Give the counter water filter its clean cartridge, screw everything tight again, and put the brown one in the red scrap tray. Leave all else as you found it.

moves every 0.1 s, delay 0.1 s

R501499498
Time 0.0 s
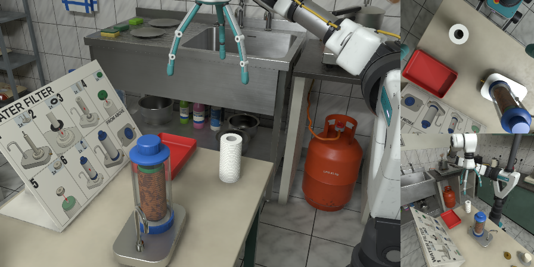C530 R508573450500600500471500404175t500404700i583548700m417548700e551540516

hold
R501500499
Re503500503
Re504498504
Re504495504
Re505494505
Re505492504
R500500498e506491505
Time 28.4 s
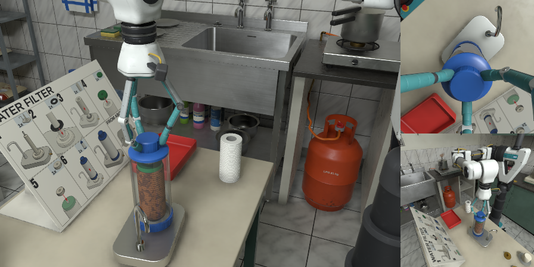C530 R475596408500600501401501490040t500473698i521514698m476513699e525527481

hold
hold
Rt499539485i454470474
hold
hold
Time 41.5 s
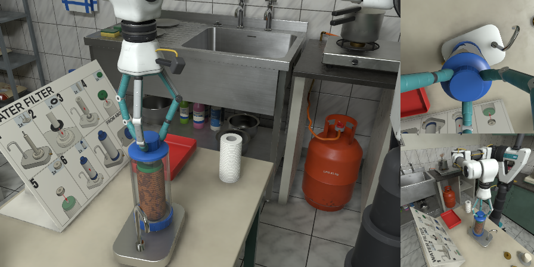C530 R474595408500600501410500456040t500473698i521513699m476513699e525527482

hold
Rt500520494i475483489m526483490
R503497500500503500500t500499500i500500501m500500501
R503498500500521500500i501500500m499500500
R503498500500543500500t500498500i501500500m499500500
R502499500500561500500t500498500i501500499m499499499
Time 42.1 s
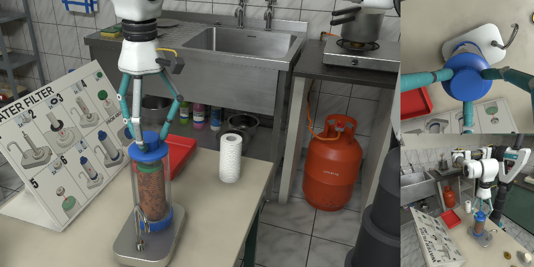C530 R475595408500600501408500460044t500471698i523515700m475516700e525526482

R501500500500569500500t500497500i500501499m499499499
R500500499500572500500t500494500i507506499m494502499
R501500499500573500500t500495501i508506500m494503500
R501500498500574501500t500496501
R501499498500574501500t500498501i502500500m499501501
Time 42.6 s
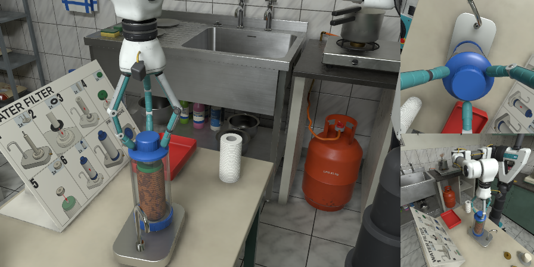C530 R475595409501600500415500553060t500465699i532519699m468518699e525527482

R501499498500574501500i499499500
R500499499500574500500
R500499499500574500500
R500500499500574500500
R501499498500573500500
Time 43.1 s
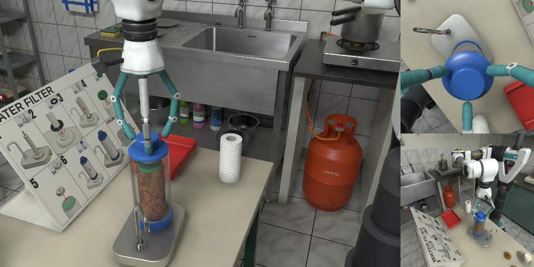C530 R475595409501600500497500600061t500463699i532519699m468519700e525527482

R501500498500573501500
R501499498500574501500
R501499498500574501500
R501499499500574500500
R501499499500574500500
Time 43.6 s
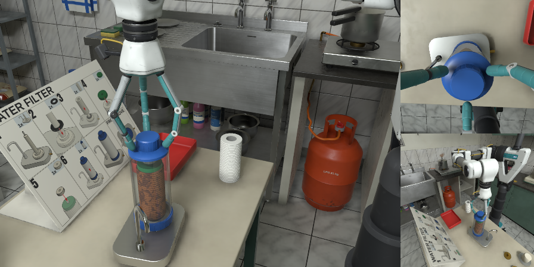C530 R475595408499600499581501558061t500463699i532519699m468519700e525527482

R501499499500574500500
R501499498500574500500
R501499498500574500500
R501499498500573500500
R501499499500573500500
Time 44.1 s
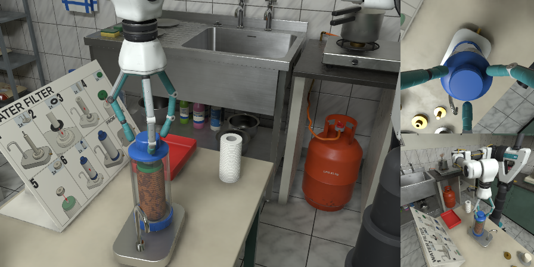C530 R475595408499600500594501465061t500463699i532519699m468519700e525528482

R501499499500573500500
R501499499500574500500
R501499499500574500500
R501499499500574500500
R501499499500570500500
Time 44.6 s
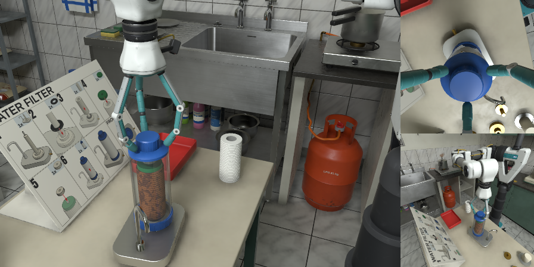C530 R475595408499600500523501403061t500463699i532519699m468519700e525528482

R501499498500552500500
R501499498500531500500
hold
Rt500503500i498499500m503498500
Rt500505500i496497500m505497500
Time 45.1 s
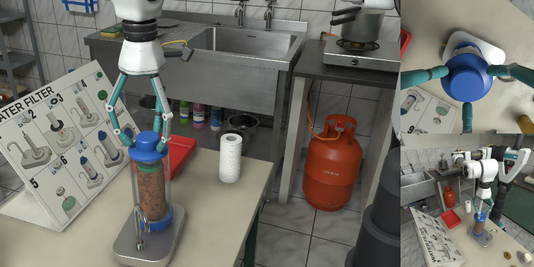C530 R475595408500600501468501405061t500463699i532519699m468519700e525528482

Rt500505500
Rt500505500i496497500m505497500
Rt500505500i496498500m505497500
Rt500505500i496498500m505497500
Rt500505500i496498500m500500499
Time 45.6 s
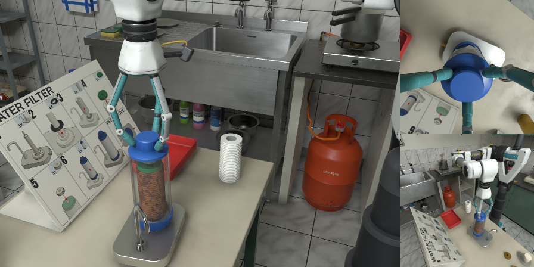C530 R475595408500600501468500405047t500471700i526515699m474515700e525528482

Rt500499500i496498500m500500499
Rt500499500i496498500
Rt500508498i492495498m510494498
Rt500525493i473484490m529483490
Rt500539485i456475478m546474479
Rt500542483i451472473m550470474
hold
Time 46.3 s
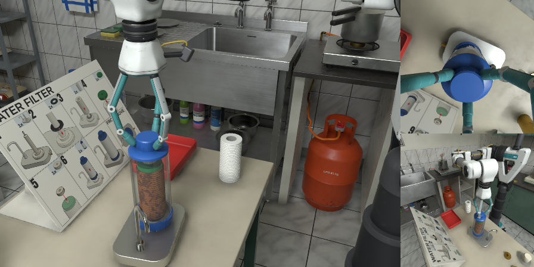C530 R475595408500600501468501405041t500474699i522513699m475515699e525528482

Rt500539484
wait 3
R500497499501497500500
R500497499501484500500
R500497499501468500500
R500497498500454500500
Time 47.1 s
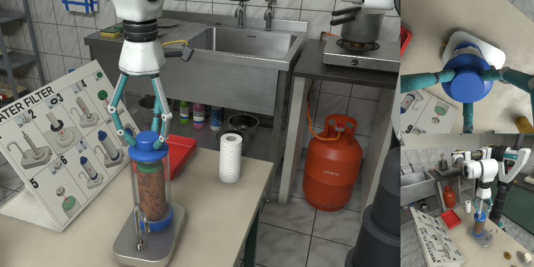C530 R475595408500600501471501404040t500475698i521513699m476516699e525528482

R500497498500447500500
R501497498500445500500
R501497498501444500500
R501497498501444500500
R501497497501444500500
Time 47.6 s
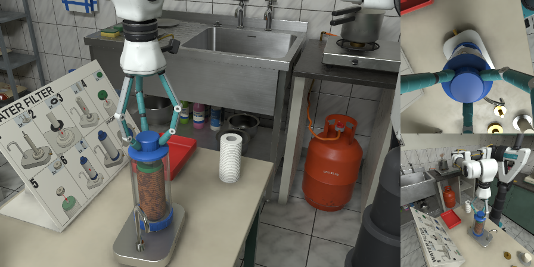C530 R475595408499600500535500406040t500475698i521513699m475515699e525528482

R501497497500444500500
R501497497500443500500
R501497497500443500500
R502497497500443500500
R502497497501444500500
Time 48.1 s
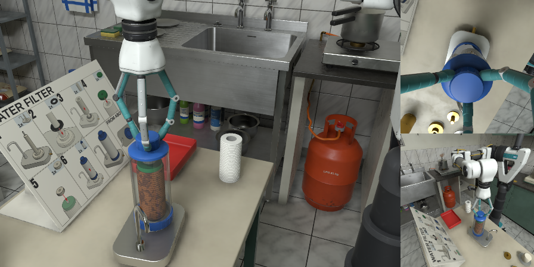C530 R475595409499600500592500461040t500475698i521513699m475515699e525528482

R502497497501444500500
R502497497501444500500
R503497497500443500500
R503496498500443500500t500539485m550470473
R503496498500443500500
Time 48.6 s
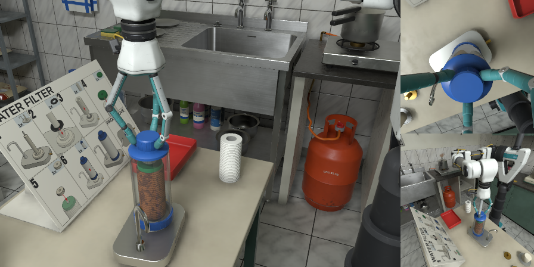C530 R475595409500600500594500534040t500475698i521513699m476515699e525527482

R503496498500443500500
R503496498500446500500
R503496498500460500500
hold
hold
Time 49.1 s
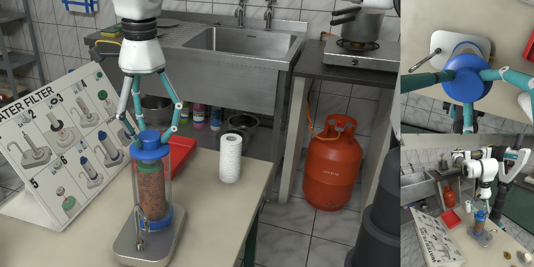C530 R475595409500600500556500583040t500475698i521513699m476516699e525527482

hold
hold
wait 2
R501497499
R501495498
R501493498
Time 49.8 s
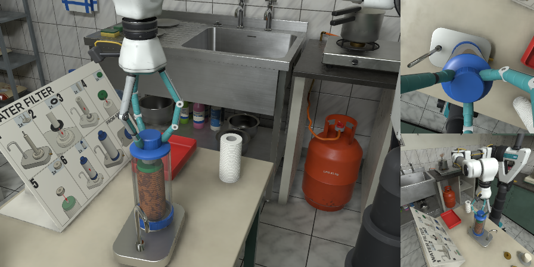C530 R475594409500600500548500588040t500475698i521513699m476516699e525527482

R501492498
R500492498
R499491498i451473474m550468473
R499491498
R500490498
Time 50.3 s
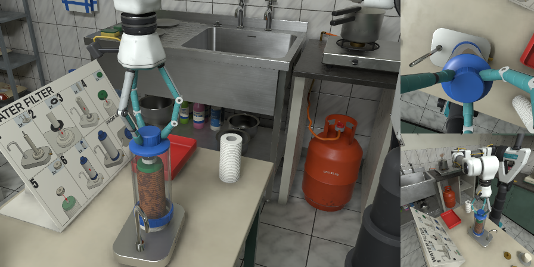C530 R475592409500600500548500587040t500475698i521514699m476516699e525526482

R501486498
R502481499
R501477498
R501474498
R501470498
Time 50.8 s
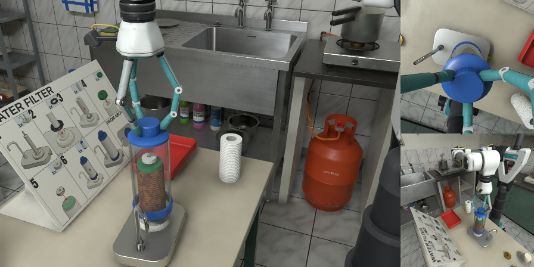C530 R475586408500600499548501587040t500475698i521514699m475516699e525523481

R500465498
R501461499
R501459499
R501458499
R502458499
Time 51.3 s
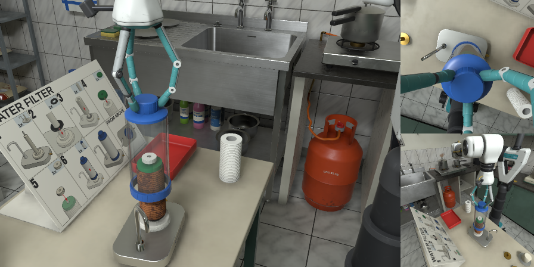C530 R475573409500600499548501587040t500475698i521514699m475516699e525517480

R501458499
R501459499e503473494
R500460498e505468493
R500461498
R500465497e505473492
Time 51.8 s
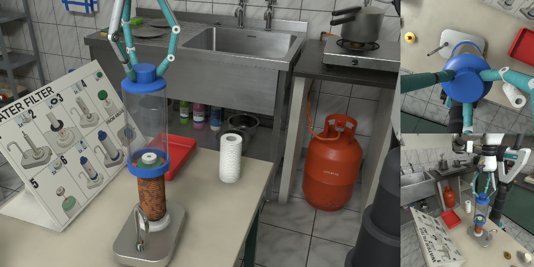C530 R475559409500600499548500587040t500475698i521514699m475516699e526507478

R501470498e505477494
R502475498t500538486m550469473
R502478498e505481496
R502484498
hold
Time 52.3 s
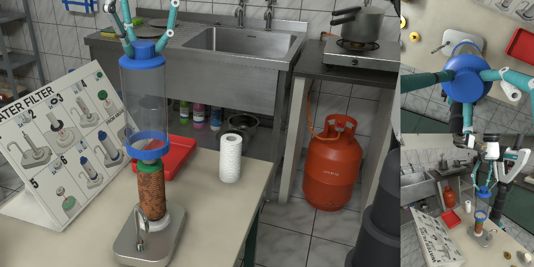C530 R475548408500600499548500587040t500475698i521514699m475516699e528498476

Rm551469472
hold
hold
hold
R507498494500504500500
R513498490500508500500
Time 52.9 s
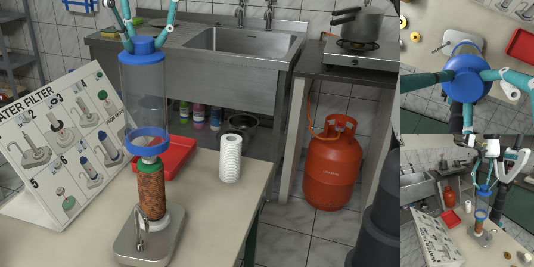C530 R475546408500600500549500587040t500475698i521514699m475516699e529496476

R518498486500511500500
R521498484500513500500
R522498483500513500500
R522498483500514500500
R524500482500514499500
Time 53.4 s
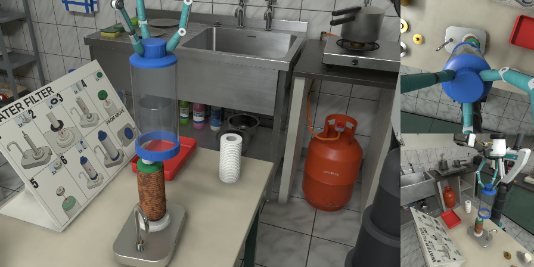C530 R481546404500600499561501579040t500475698i521514699m475516699e529495476

R527502480500515499500
R529505479500516499500
R529506478500516500500
R529508479500516500500
R528511480500517500500
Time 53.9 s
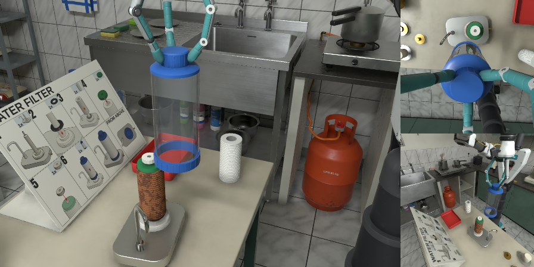C530 R491548396500600499576500565040t500475698i521514699m476516699e529494474

R525520482500519500500
R522529484500521500500
R521536486500523499500
R520539487500524499500
R515543490500524500500
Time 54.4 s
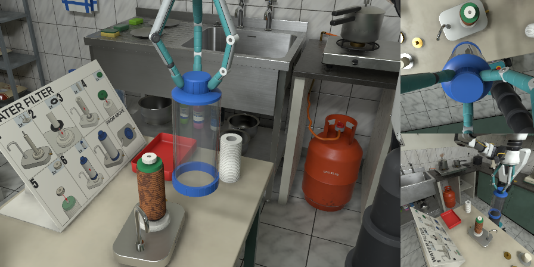C530 R500558390500600500590500543040t500475698i521514699m476516699e528495474

R510546493500524500500
R505548495500524500500e495516501
R503549496500524500500
R502548497500524500500
R504548497500524500500
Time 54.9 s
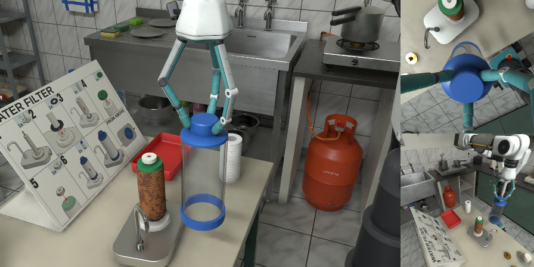C530 R503577388500600500599500512040t500475698i521514699m476516699e526501473

R503547498500524500500
R502545499500523500500
R502538500500517500500t500537486m551469471
R502531500
R502525499
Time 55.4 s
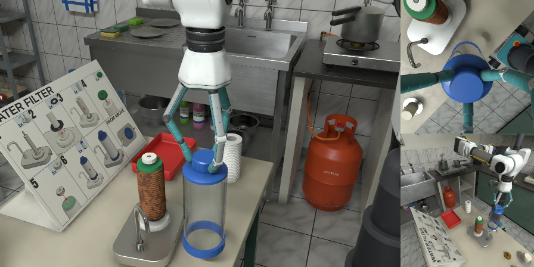C530 R504594388500600500598500483040t500475698i521514699m476516699e524509473

R502521499
R502514498
hold
hold
hold
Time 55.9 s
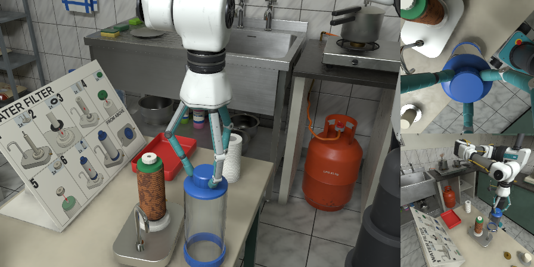C530 R504601388500600500598500481040t500475698i521513699m476516699e523513473

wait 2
R500500499
R500501499
R501502499
R501503499
R502503499
R502503499
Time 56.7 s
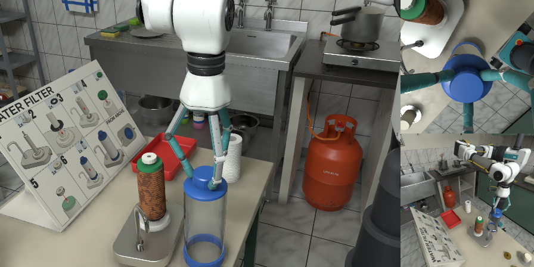C530 R504602388500600500598500481040t500475698i521513699m476516699e523513473

R502503499
R502504499
R501504499
R501504499
R501498499t500537487m550468472
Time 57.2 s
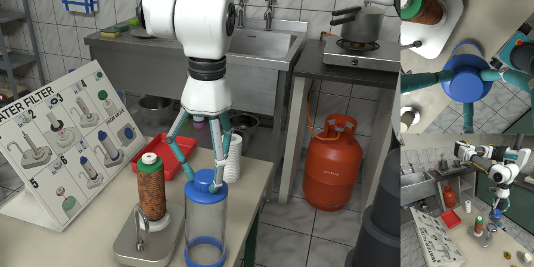C530 R504604388500600500598500481040t500475698i521513699m476516699e523514473

hold
R501498498
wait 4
R501500498t500528491i462479482m539475481
Rt500510498i486493496m514491496
Rt500499500i501500500m499500500
Rt500499500i501501500m499501500
Rt500499500i501501500m499501500
Rt500499500i501501500m499501500
Rt500495500i506503500m495502500
Rt500491500i509505500m493503500
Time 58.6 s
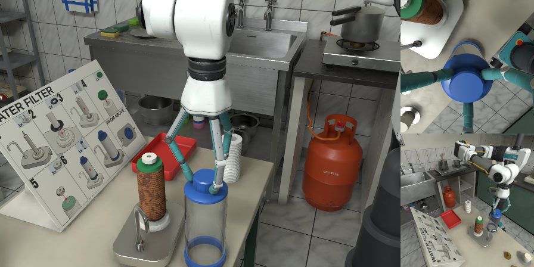C530 R504604388500600500598500481046t500471699i524515699m473517699e523514473

Rt500492500i507504500m495501500
Rt500496500i504501500m498500500
R501498499
R501494499t500500501
R501489499
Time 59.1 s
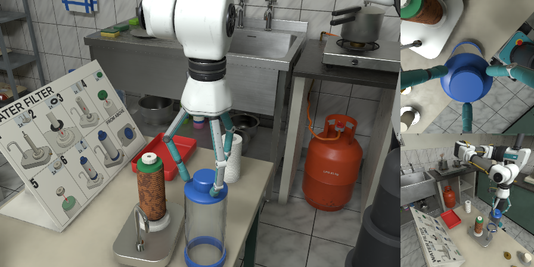C530 R504604388500600500598500481061t500463699i532519699m468519699e523515473

R501484499
R501481499
R501480499
R501482499
R501487498
